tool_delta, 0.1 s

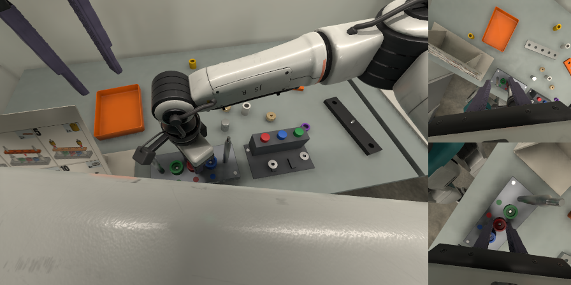R -58 455 177, 1 100 0, -64 0 77, 37. L -188 196 227, 0 100 0, 64 0 77, 52. Base. Head 5 62. Camera 504, 0 88 47, 100 0 0

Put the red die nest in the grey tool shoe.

R500500500500500500515 L523509517500500500500
